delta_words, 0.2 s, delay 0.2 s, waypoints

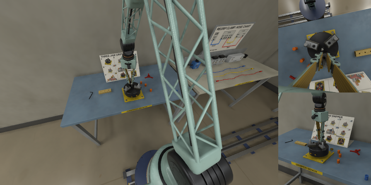R -82 596 689, 0 100 1, -100 0 6, 19. Camera 745, 0 74 67, 100 0 0

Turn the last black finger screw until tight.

R right 6 away 1 ccw 37
